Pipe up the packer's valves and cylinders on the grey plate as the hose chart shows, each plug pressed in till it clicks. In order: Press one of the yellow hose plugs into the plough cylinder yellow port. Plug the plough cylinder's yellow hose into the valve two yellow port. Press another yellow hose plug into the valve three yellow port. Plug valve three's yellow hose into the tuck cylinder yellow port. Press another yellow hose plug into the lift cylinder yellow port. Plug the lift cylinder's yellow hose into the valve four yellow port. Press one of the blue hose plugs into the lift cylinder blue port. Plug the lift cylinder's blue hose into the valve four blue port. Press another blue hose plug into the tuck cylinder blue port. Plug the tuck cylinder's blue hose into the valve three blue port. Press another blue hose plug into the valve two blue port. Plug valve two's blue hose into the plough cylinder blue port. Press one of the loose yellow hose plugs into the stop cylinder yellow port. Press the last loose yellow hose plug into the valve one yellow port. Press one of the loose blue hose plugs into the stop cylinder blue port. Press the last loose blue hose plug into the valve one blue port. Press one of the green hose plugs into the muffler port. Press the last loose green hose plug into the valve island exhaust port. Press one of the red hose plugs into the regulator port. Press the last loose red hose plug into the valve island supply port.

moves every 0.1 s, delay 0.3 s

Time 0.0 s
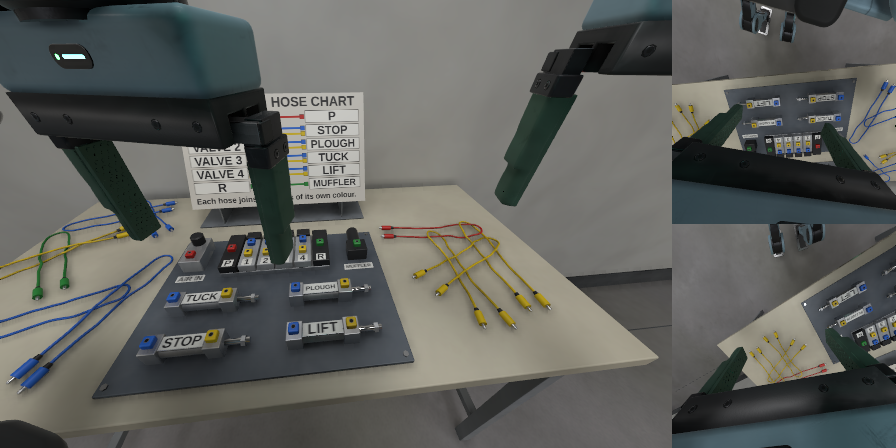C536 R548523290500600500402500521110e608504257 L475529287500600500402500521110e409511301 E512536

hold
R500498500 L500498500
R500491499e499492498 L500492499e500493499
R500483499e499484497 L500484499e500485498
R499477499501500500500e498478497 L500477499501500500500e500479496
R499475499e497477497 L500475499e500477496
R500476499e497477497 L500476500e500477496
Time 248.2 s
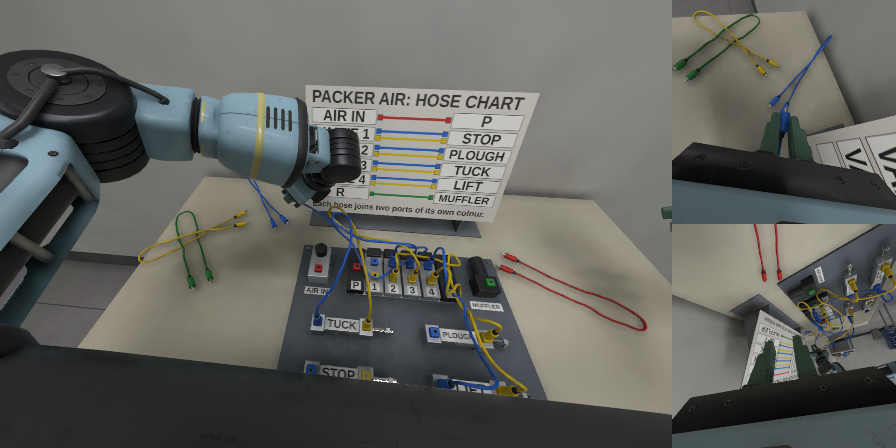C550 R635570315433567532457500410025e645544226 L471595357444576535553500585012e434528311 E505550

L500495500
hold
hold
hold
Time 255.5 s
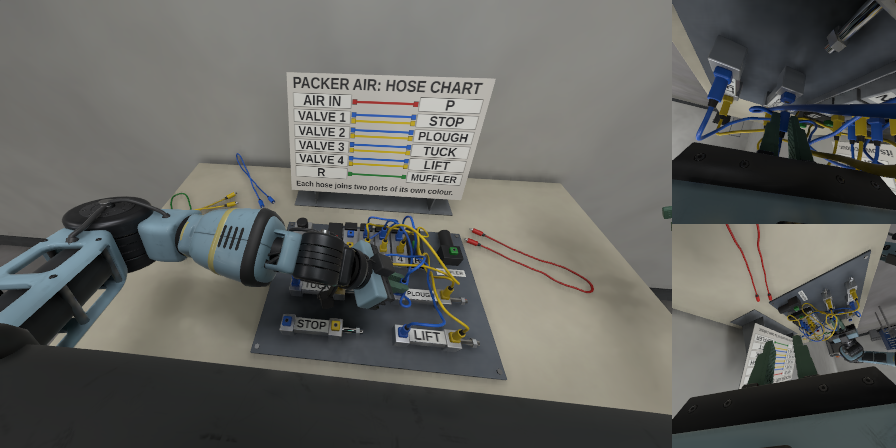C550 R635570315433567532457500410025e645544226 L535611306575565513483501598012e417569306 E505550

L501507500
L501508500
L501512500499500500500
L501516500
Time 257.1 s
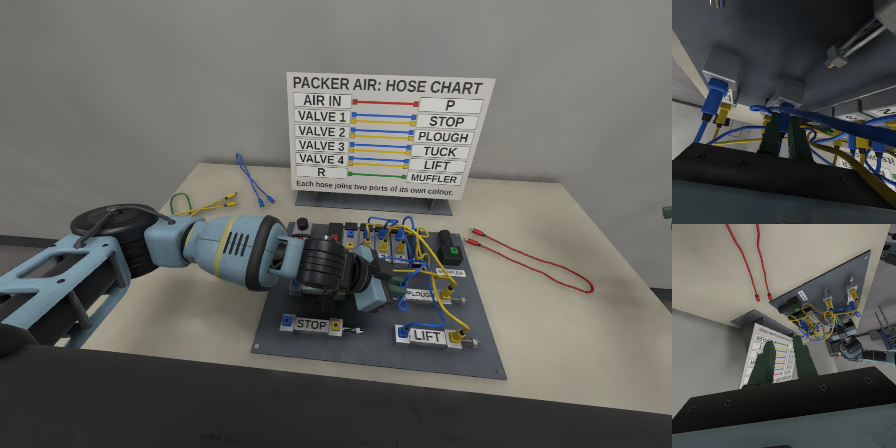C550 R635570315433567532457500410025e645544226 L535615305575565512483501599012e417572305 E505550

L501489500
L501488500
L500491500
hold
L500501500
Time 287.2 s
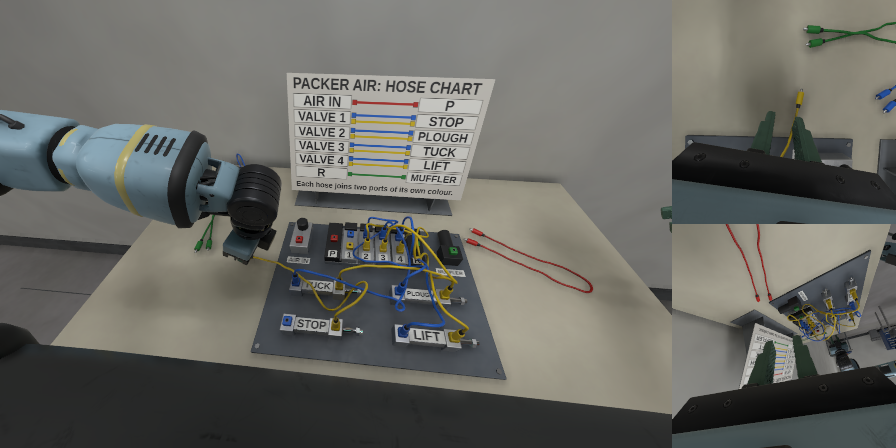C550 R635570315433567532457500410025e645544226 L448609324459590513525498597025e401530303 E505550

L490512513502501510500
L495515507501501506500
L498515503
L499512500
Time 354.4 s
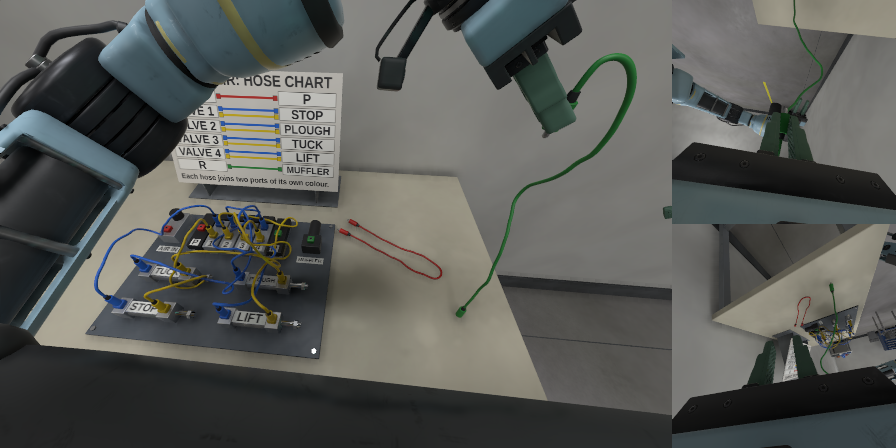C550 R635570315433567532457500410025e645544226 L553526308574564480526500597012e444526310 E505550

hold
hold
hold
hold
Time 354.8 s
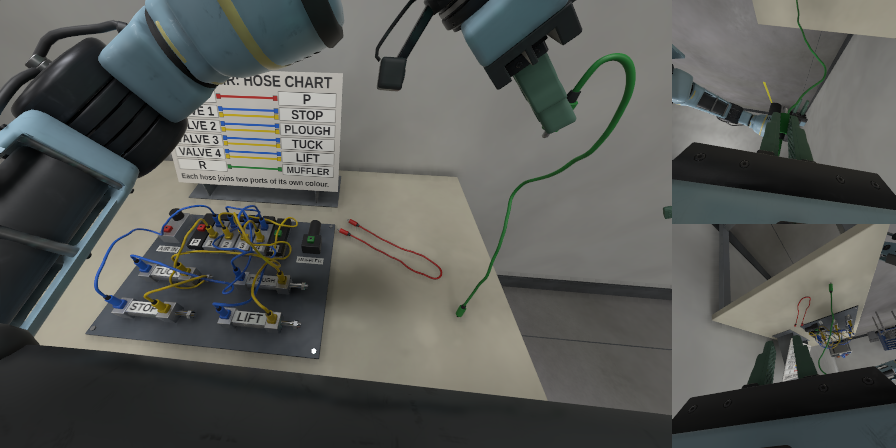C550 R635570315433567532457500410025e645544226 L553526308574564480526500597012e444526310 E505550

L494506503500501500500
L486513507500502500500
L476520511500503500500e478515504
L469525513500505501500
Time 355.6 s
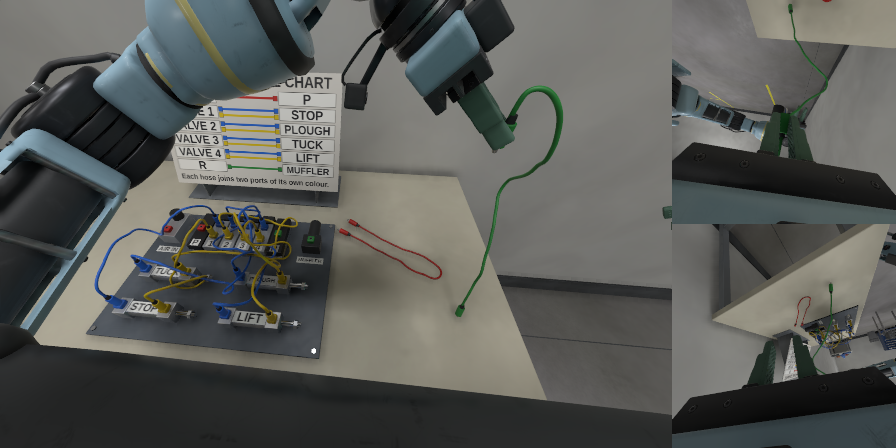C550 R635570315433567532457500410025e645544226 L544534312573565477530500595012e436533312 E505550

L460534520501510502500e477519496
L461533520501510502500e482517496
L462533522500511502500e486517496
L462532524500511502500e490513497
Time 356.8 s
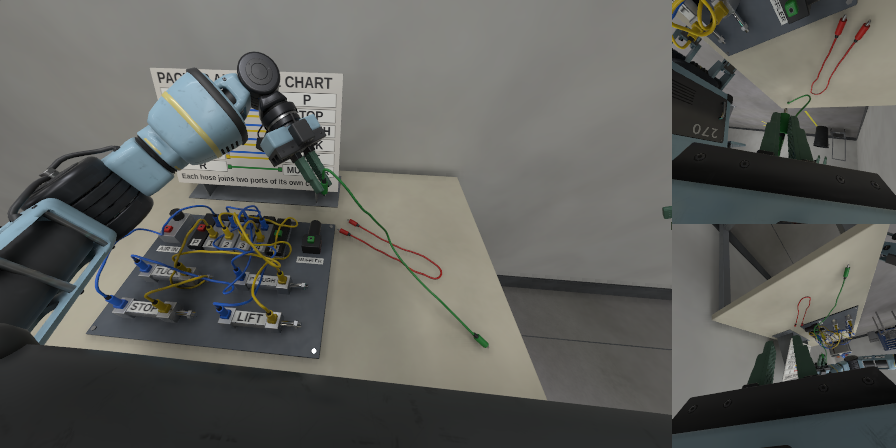C550 R635570315433567532457500410025e645544226 L492577340551570450568502573012e416556309 E505550

L490543499
L504535489
L510529485500501500500
L511522485
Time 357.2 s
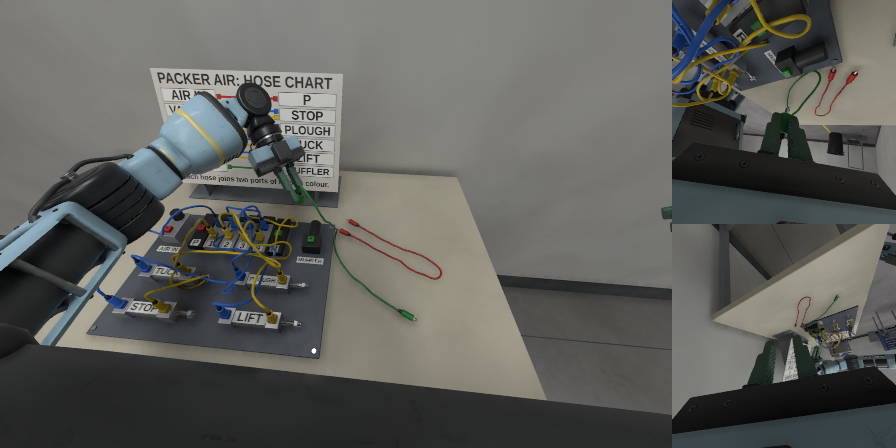C550 R635570315433567532457500410025e645544226 L478594349544571445576503565012e420558309 E505550

L509516488
L507512491
L505508494
L503505496
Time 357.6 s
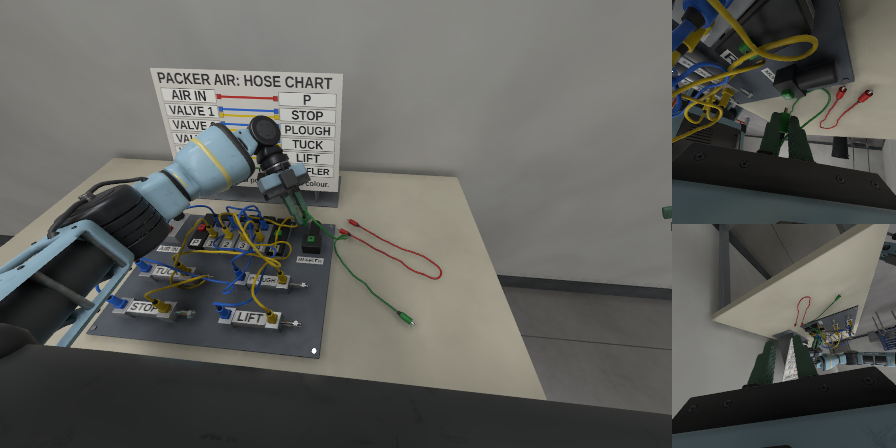C550 R635570315433567532457500410025e645544226 L481607343543571444577504564012e418566307 E505550

L502503498
hold
hold
hold
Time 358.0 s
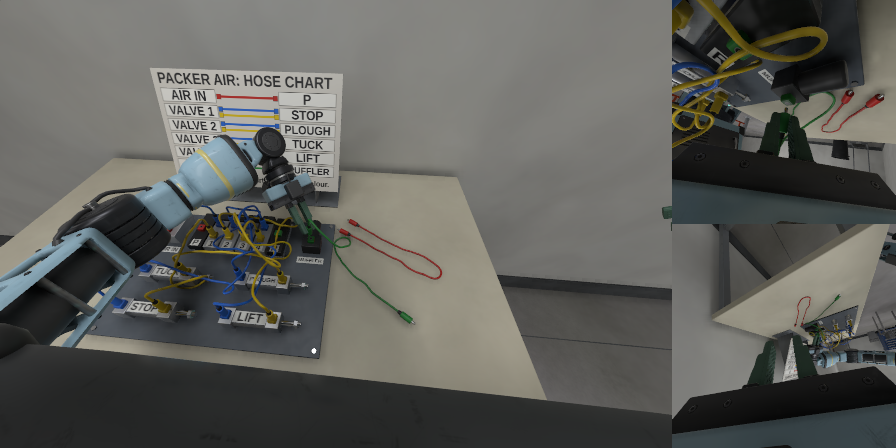C550 R635570315433567532457500410025e645544226 L483611340543571445577504564012e417569306 E505550

L500500500499500498500
L500501500497500497500
L500503500497500497500
L500503500
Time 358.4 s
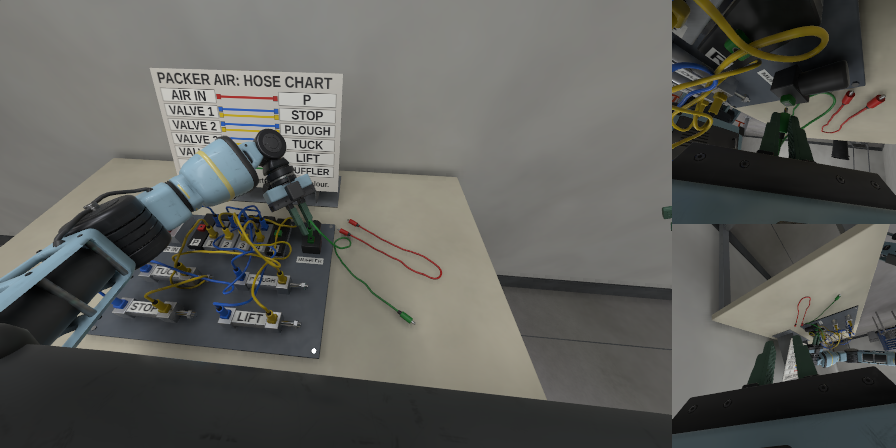C550 R635570315433567532457500410025e645544226 L484611340543571445577503564012e417569306 E505550

L500504500
L500506500
L499508500
L498511500
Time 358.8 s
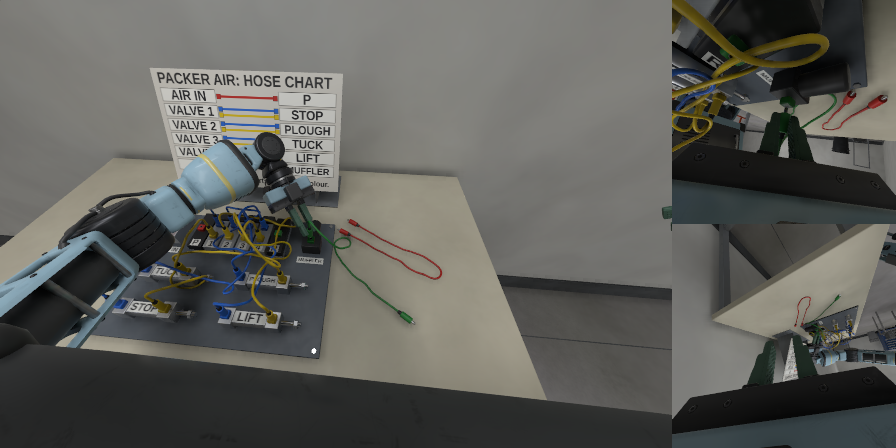C550 R635570315433567532457500410025e645544226 L484612340546568442577503564012e418571306 E505550

L498513500
L499514500
L499511500
hold
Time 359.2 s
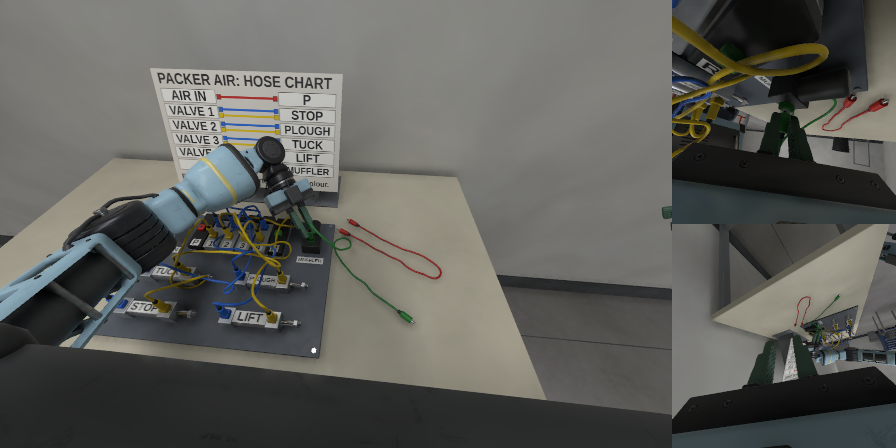C550 R635570315433567532457500410025e645544226 L484615340547567442577502564012e419572306 E505550

L499507500
L499503500
L499501500e497496501
L499500501
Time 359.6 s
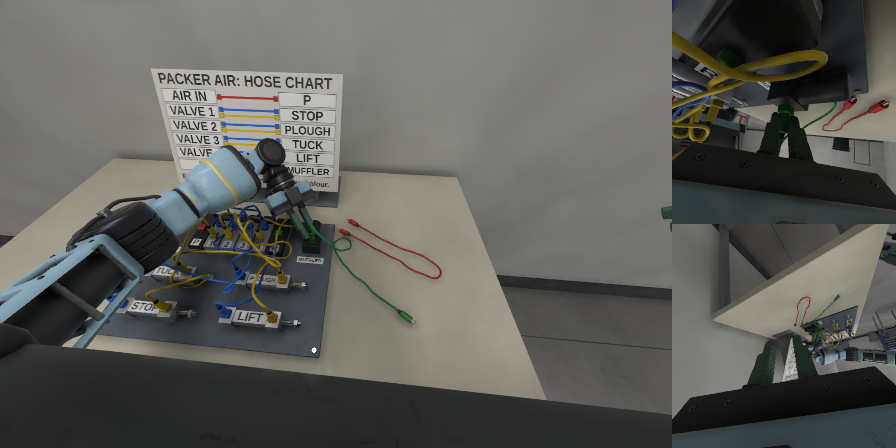C550 R635570315433567532457500410025e645544226 L484615340547567442577502564012e419572306 E505550

L499499501
hold
hold
L499500500
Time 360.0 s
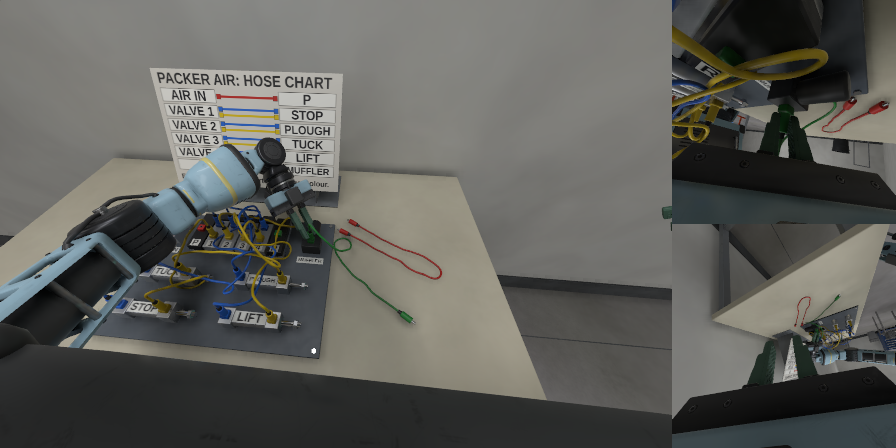C550 R635570315433567532457500409025e645544226 L484615340546568442577502564012e418571306 E505550

L499501500500500501516
hold
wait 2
L500499501
L497494505
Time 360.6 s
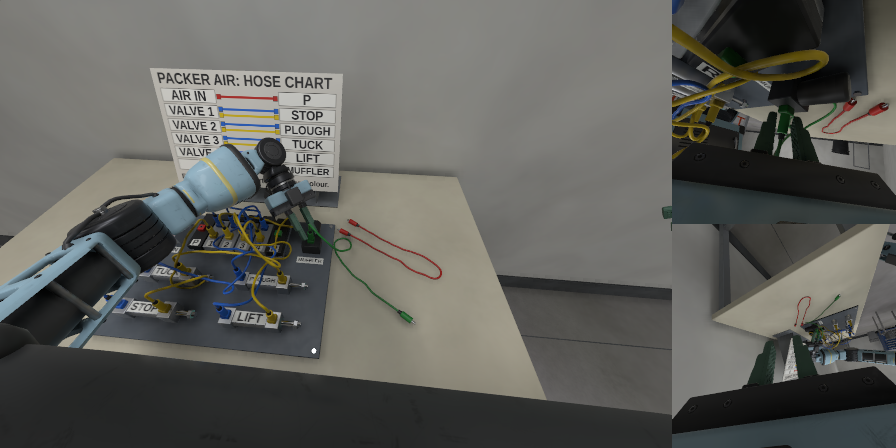C550 R635570315433567532457500410025e645544226 L483615340545568442577503564028e419571306 E505550

L492488510
L487481516
L483475521500499500500
L478470525500498500500
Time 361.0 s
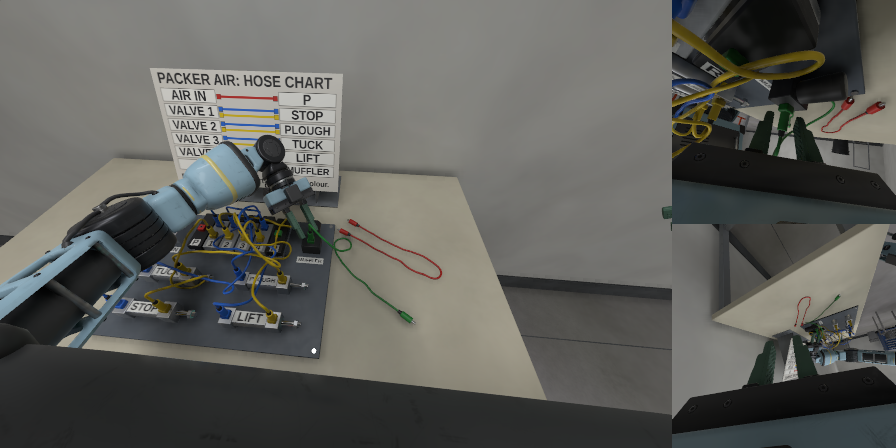C550 R635570315433567532457500410025e645544226 L482613342545568442577503564028e419570307 E505550

L473468524500497500500
L466471516500493500500
L460476507501489500497
L455481499501486500507e444497484
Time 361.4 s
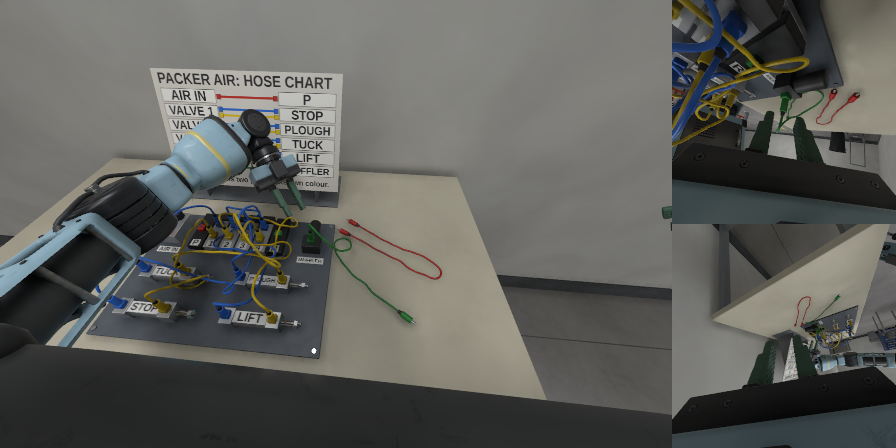C550 R635570315433567532457500410025e645544226 L474602351547568443575503566028e422563309 E505550

L454484493500484499500e440499477
L456486491500483499500e444501473
L458487492500482499500e450500470
L460488492500482499500e455498469
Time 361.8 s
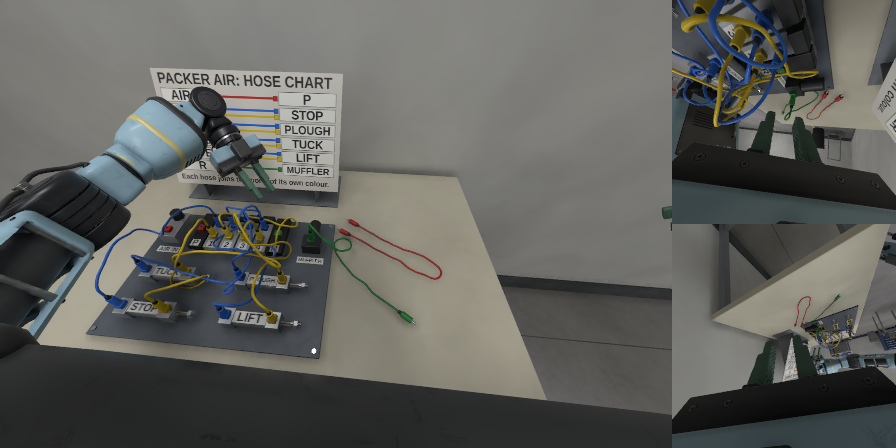C550 R635570315433567532457500410025e645544226 L456592353556569454562502578025e407559306 E505550

L460488492500483499500
L460489492500483499500
L461489493500482499500
L460489493500482500500
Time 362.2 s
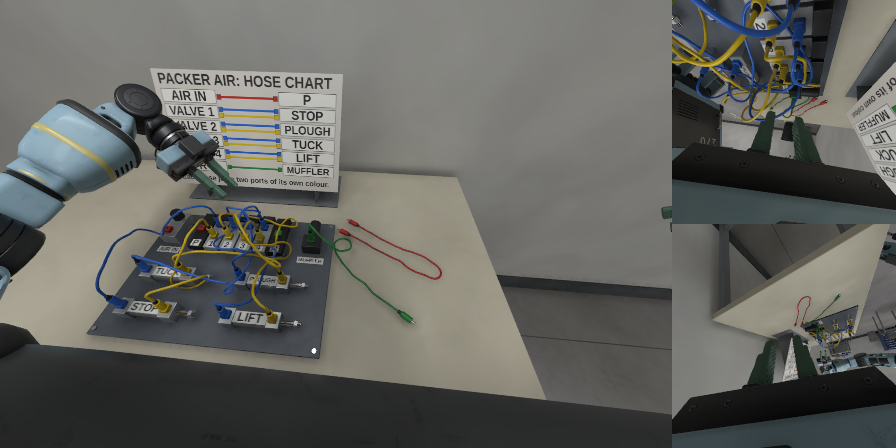C550 R635570315433567532457500410025e645544226 L437586349567568471539501592025e385558293 E505550

L459489492500483500500
L457488492500483499500
L456487492500483499500
L453486491500483500500
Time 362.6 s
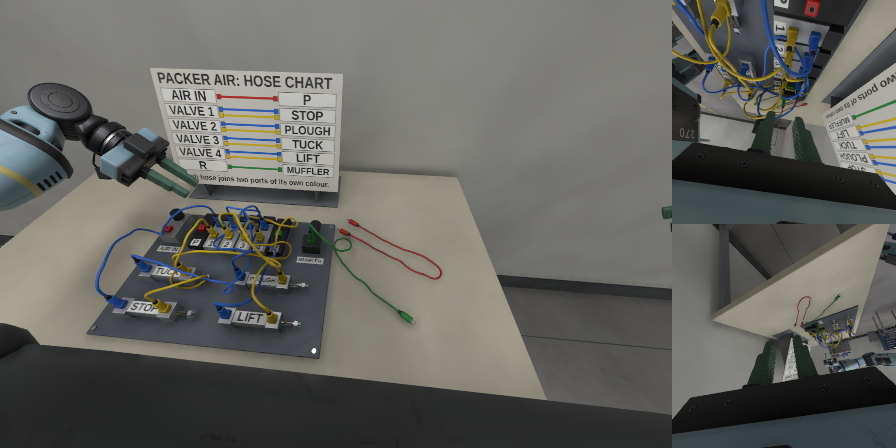C550 R635570315433567532457500410025e645544226 L419581346573568490513501599025e370556278 E505550

L453487491501485500500
L457488492501487499500
L463490492500490499500
L470491493500494500500
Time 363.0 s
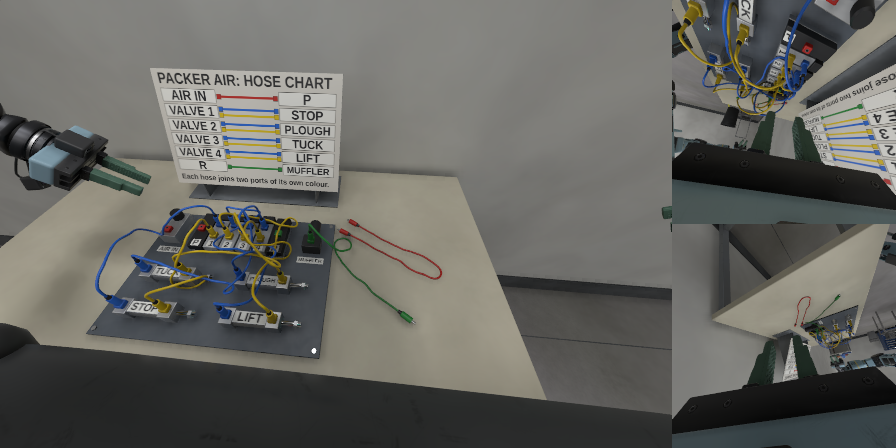C550 R635570315433567532457500410025e645544226 L399575342573567510487500599025e360551262 E505550

L477493494
L484496496
L490497497500500500500
L495499498
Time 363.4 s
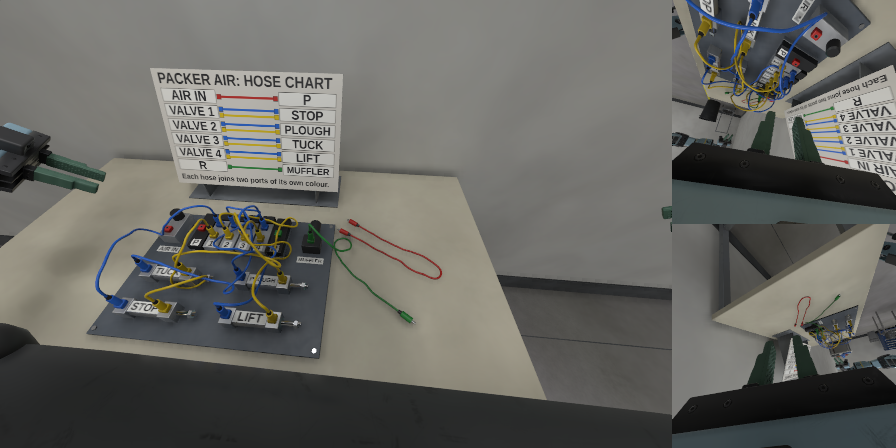C550 R635570315433567532457500410025e645544226 L384571339572567519474500597025e357547253 E505550

hold
L500500500
hold
hold
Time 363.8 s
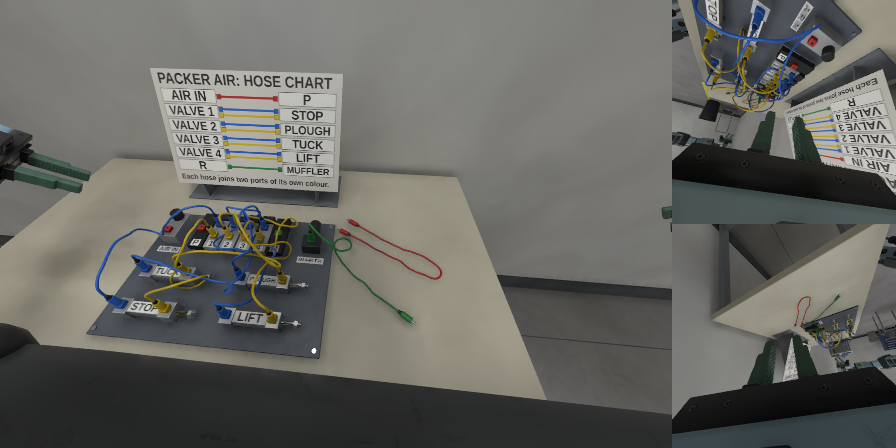C550 R635570315433567532457500410025e645544226 L380570337572567519474500597025e356546252 E505550

B503504500
B508511500
B513518500
B517524499
B521529499
B523532499
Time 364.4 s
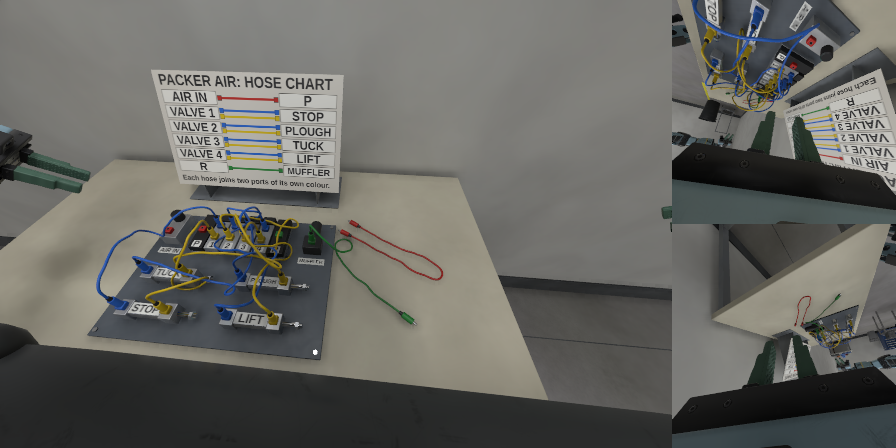C550 R635570315433567532457500409025e644544227 L380569337572567520474499597025e355547253 E505550

B523532500
B522531500
B519527499
B516522499
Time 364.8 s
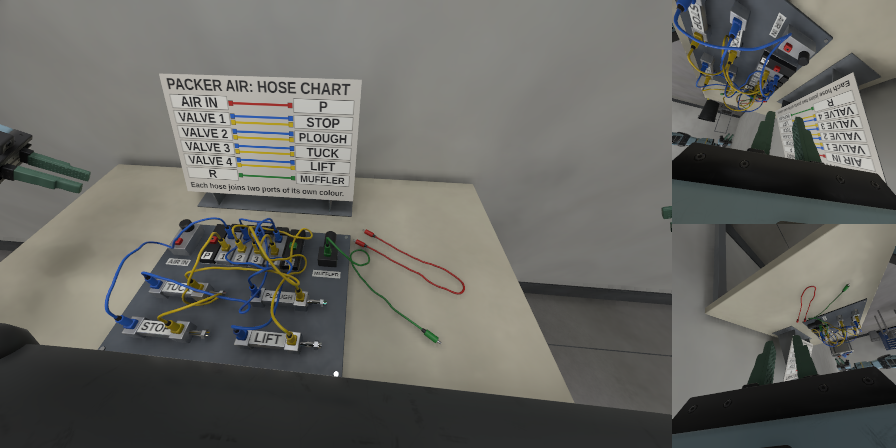C550 R635570315433567532457500410025e645544226 L380570337572567519474500597025e356546252 E505550

B511515500
B506508500
hold
hold
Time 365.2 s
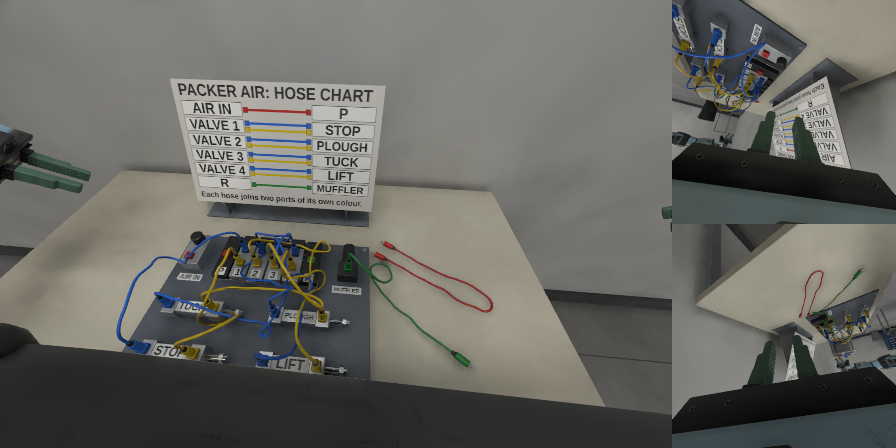C550 R635570315433567532457500410025e646544226 L380570337572567519474500597025e357546252 E505550

hold
hold
hold
hold
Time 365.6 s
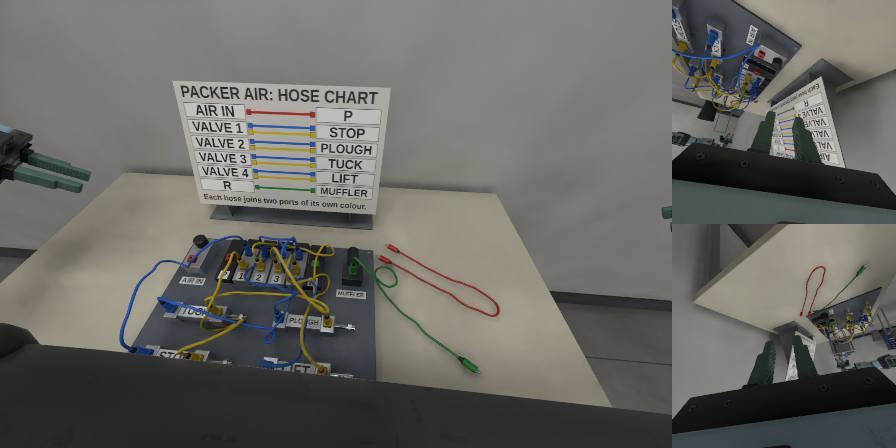C550 R635570315433567532457500410025e645544226 L380570337572567519474500597025e356547252 E505550

hold
R493504496499500498500
R485509493497501495500
R478513489494501492500
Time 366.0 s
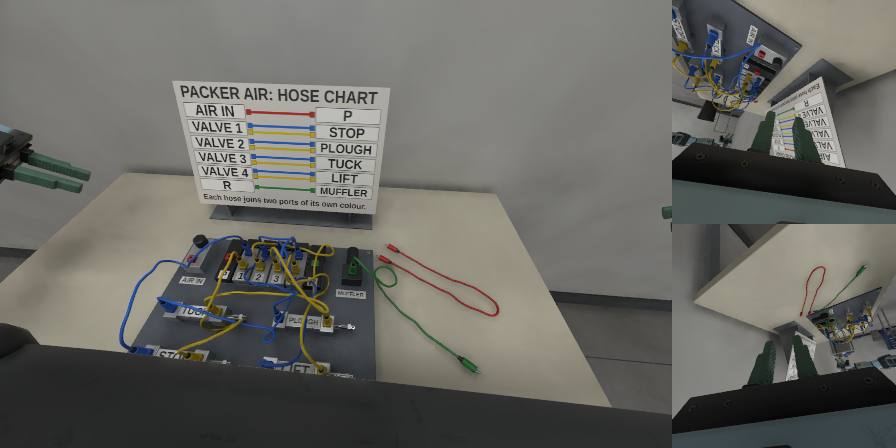C550 R635570315433567532457500410025e645544226 L380570337572567519474500597025e356546252 E505550

R474516486493501489500
R473518484492502487500
R473518484490502485500
R475516485490502485500
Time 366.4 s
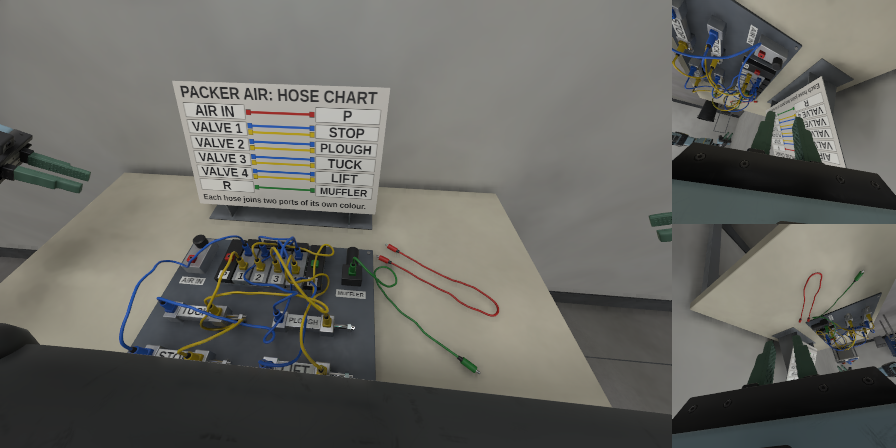C550 R628575311440575528456499410025e645543220 L380570337572567519474500597025e356546252 E505550

R476515486490501485500
R478515486490501485500
R479515487490502485500
R480513487490502485500
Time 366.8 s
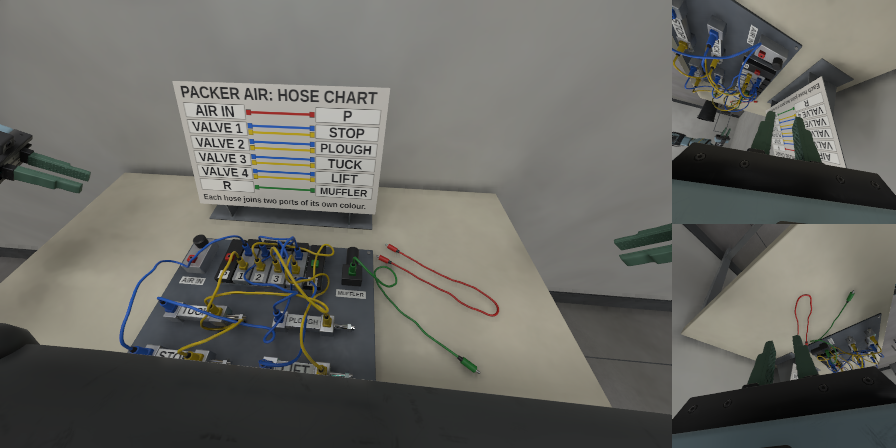C550 R618582305457588519453497412025e646542218 L380570337572567519474500597025e356546252 E505550

R480513487490501485500
R480513487490501485500
R480512487490502485500
R481511487490502485500
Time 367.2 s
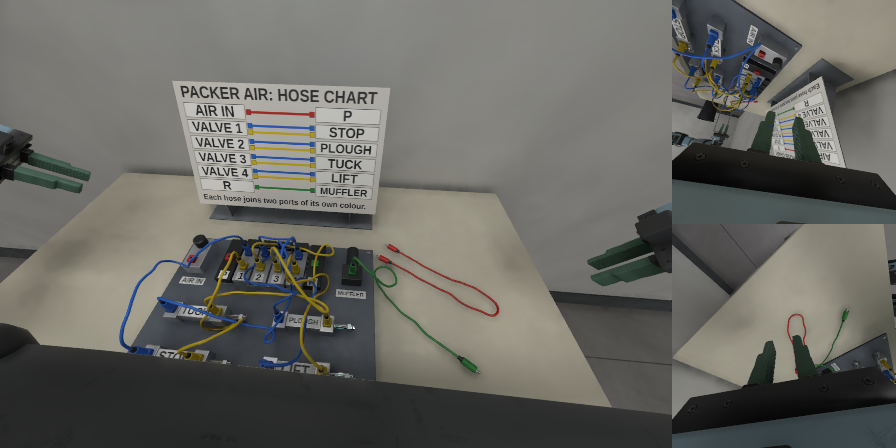C550 R608588299479597507450495414025e645544223 L380570337572567519474500597025e356546252 E505550

R481511487490502485500e493505533
R481511487490502485500
R481510487490502485500
R480511487490502485500e485505539
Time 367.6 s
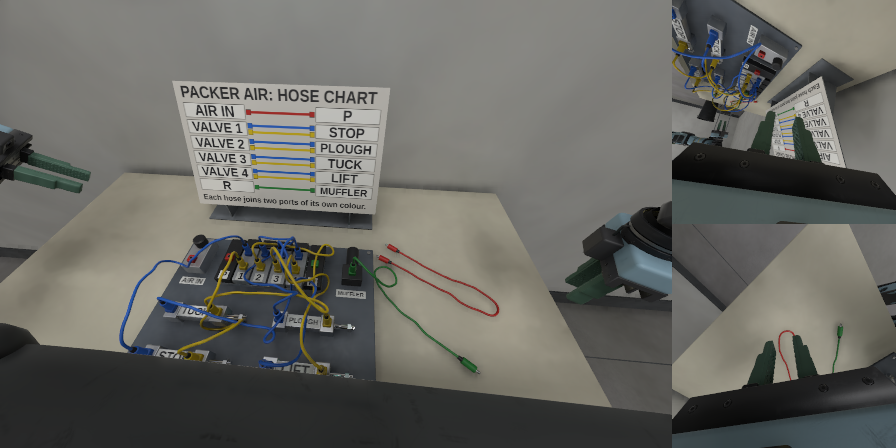C550 R599594292505599490446494416025e643547239 L380570337572567519474500597025e356546252 E505550

R479511487490502485500e482498541
R479510487490502485500e480494541
R478510486489502486500e476494541
R477511485489502486500e471494542
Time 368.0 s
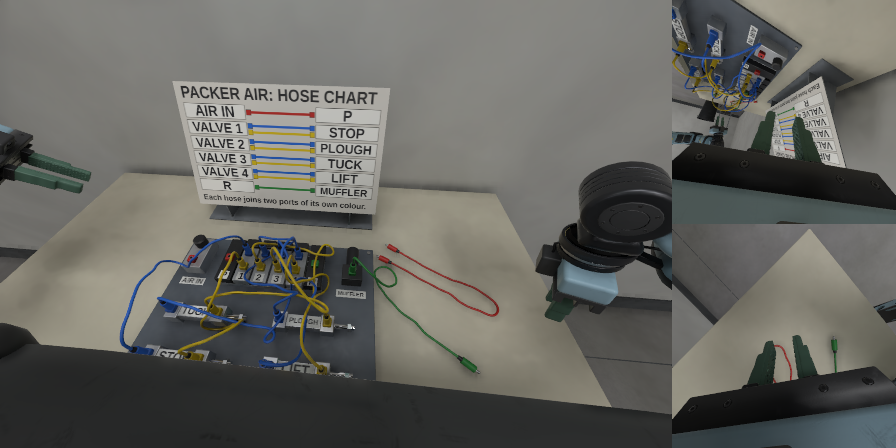C550 R591598287524594477443495418025e638549252 L380570337572567519474500597025e356547252 E505550

R476511485490501485500e467494542
R474512485491501485500e461496542
R472513484491502485500e455496541
R472515484491502487500e453497537
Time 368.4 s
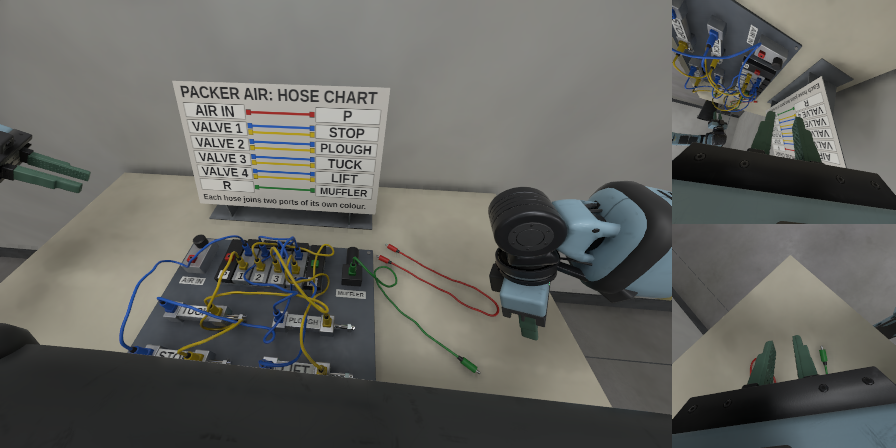C550 R582603281543582462439496421025e627547270 L380570337572567519474500597025e356546252 E505550

R474516486492502490500e454498530
R482518491495501493500e464499521
R492520496498501496500e477501512
R498518498e488503506
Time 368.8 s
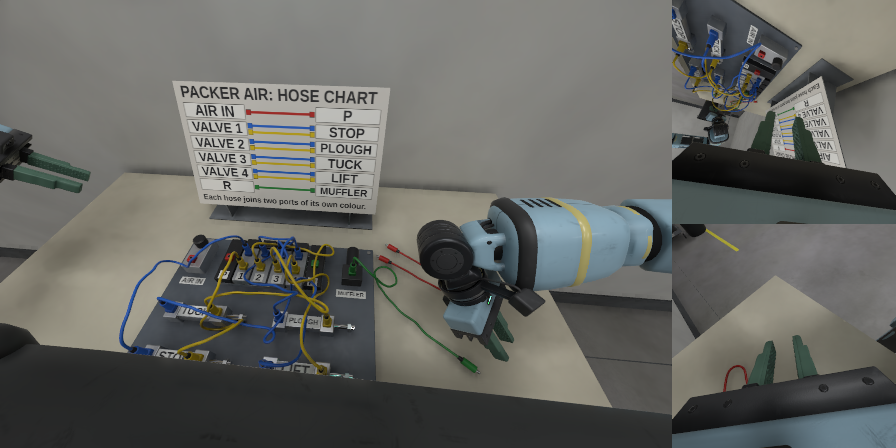C550 R570608274559564451437499422025e608545287 L380570337572567519474500597025e356546252 E505550

R500512499e495504502
R500506500e500504500
hold
hold
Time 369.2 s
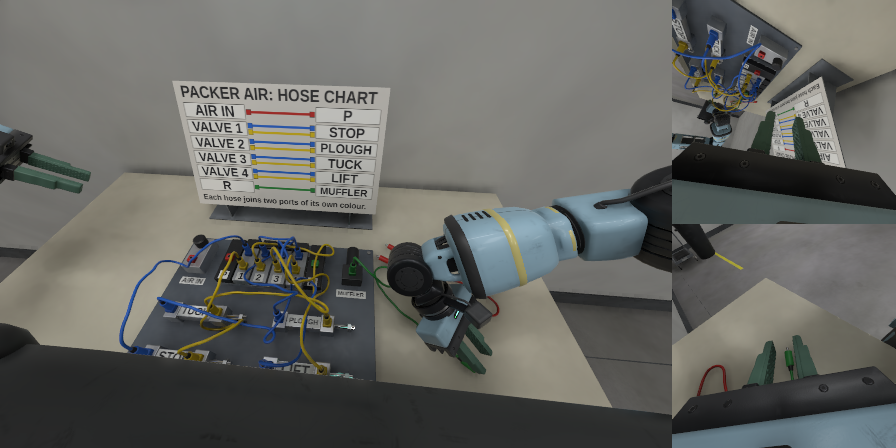C550 R565616271563557447436500423025e596546294 L380570337572567519474500597025e356546252 E505550

hold
R500504501
R500510501
R501518500
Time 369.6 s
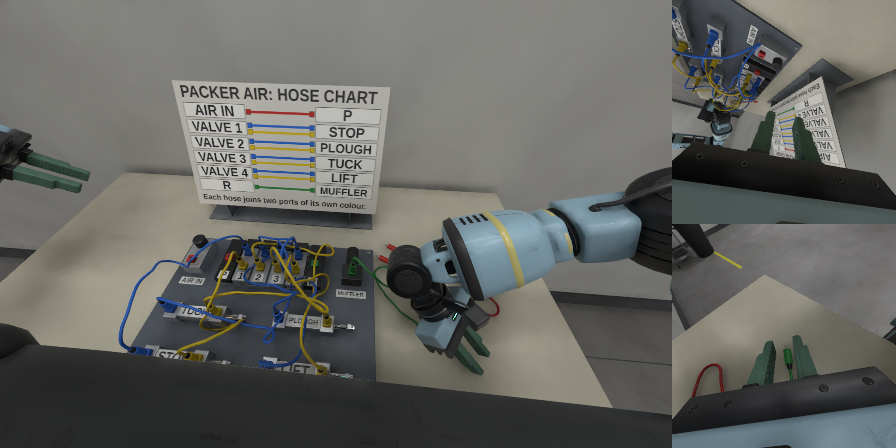C550 R565618271563557447436500423025e596546294 L380570337572567519474500597025e356546252 E505550

R501523500500499500500
R501519500
R500512500
R500507500
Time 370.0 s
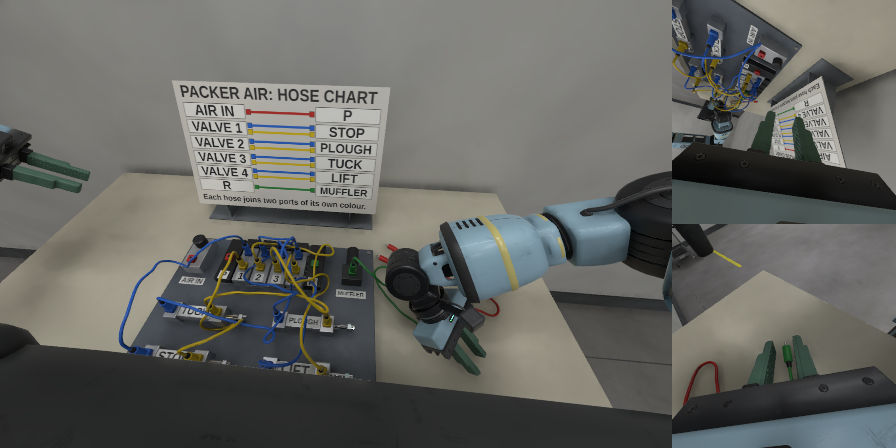C550 R565624272563557447436500423025e595551294 L380570337572567519474500597025e356546252 E505550

R500505501
hold
hold
R500501500500500500475
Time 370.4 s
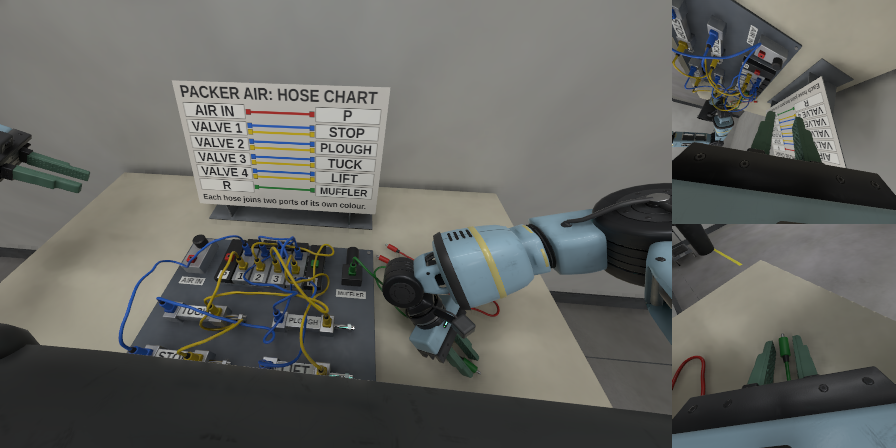C550 R566628271564557448437500423025e594554294 L380570337572567519474500597025e356546252 E505550

hold
hold
R500501500
hold
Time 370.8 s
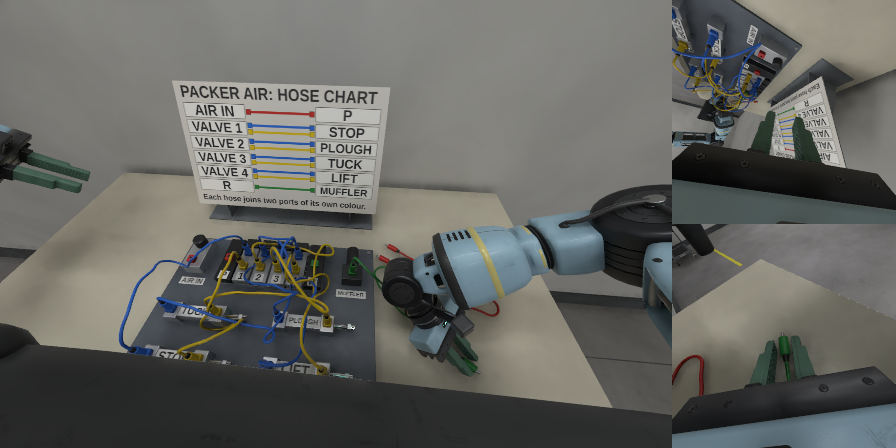C550 R566629272564556448437500423015e594554294 L380570337572567519474500597025e356546252 E505550

hold
R500491501
R499480501500500501500
R497468503500499503500
R495460504500496506500e507468498
R493455506500493511500e505453497
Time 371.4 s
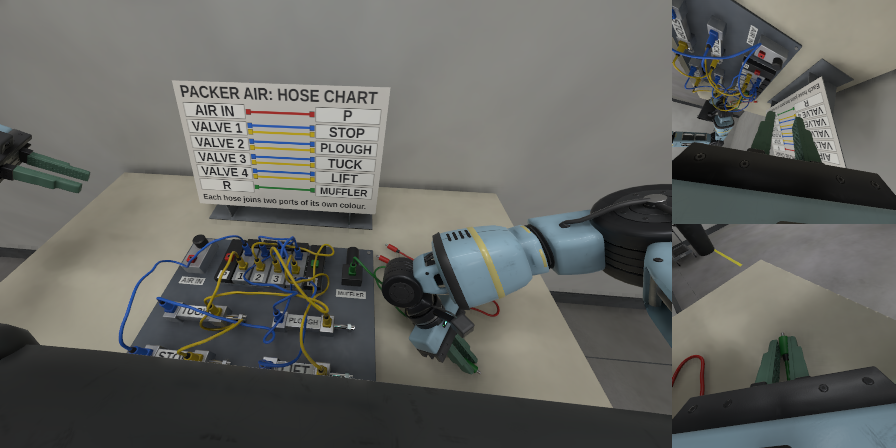C550 R565627272564557448437500423013e594553294 L380570337572567519474500597025e356546252 E505550

R493454508499491514500e509454493
R492457508499490515500e514462489
R491462509500490516500e511462487
R489467512500490516500e507468488
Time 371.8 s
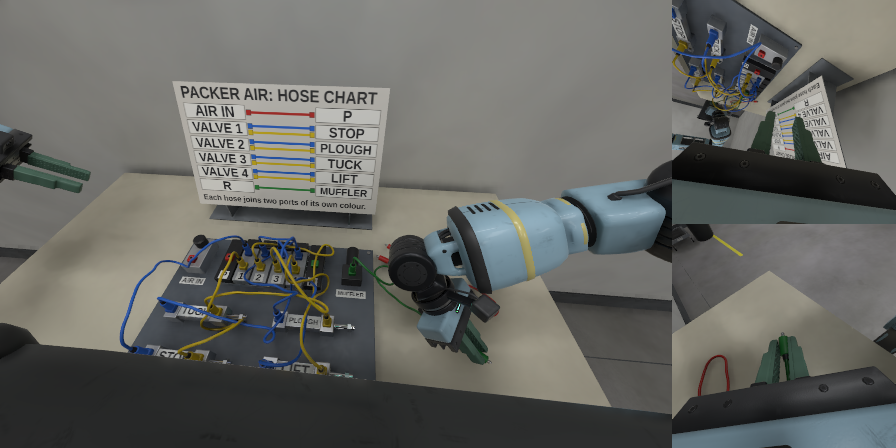C550 R563609274560565453443492418013e599534292 L380570337572567519474500597025e356547252 E505550

R485473515499490516500e507480491
R480480519499490516500
R477485522500490516500
R476492523500490516500
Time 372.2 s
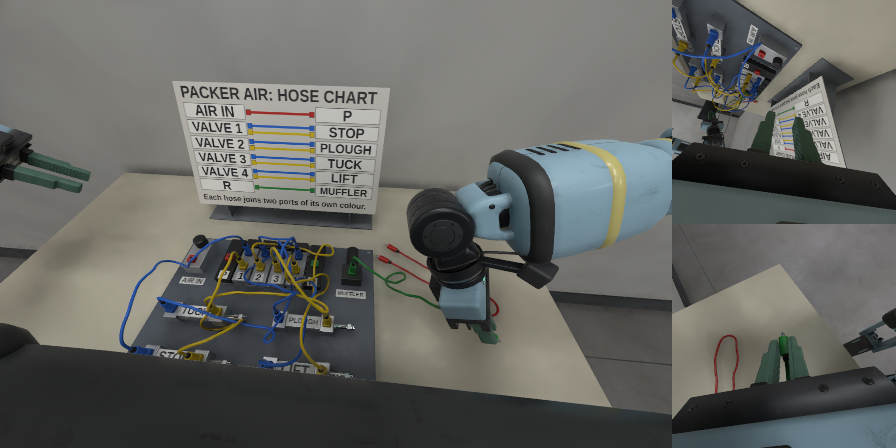C550 R559594278550577460458482411013e602523288 L380570337572567519474500597025e356546252 E505550

R475497523500490516500
R474500523500490516500
R474501523500489517500
R475501523501489517500e497509504
